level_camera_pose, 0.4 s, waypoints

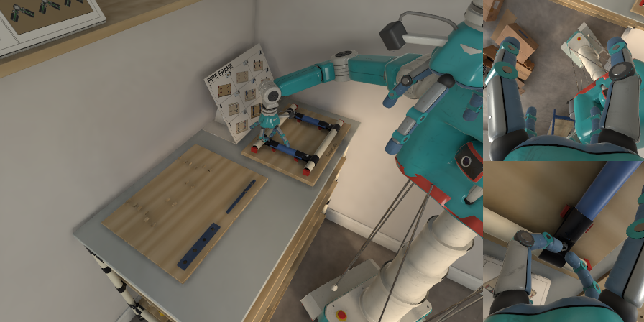R 116 758 911, 6 100 -3, -70 2 -72, 10, tips 0 -11 112, 98 0 107, 0 12 111, -97 0 108. L 248 225 291, 0 100 0, -45 0 89, 126, tips 0 73 123, 73 0 123, 0 -73 123, -73 0 123. Base. Camera 1616, 0 70 72, 100 0 0
R529690478506600497430502428010t500500500i500500500m500500500r500500500 L562556323500600500455500589126t500500500i500500500m500500500r500500500 B500500500

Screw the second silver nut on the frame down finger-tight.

R529690477506600496516495401015t500497499i498500502m500502500r501500500
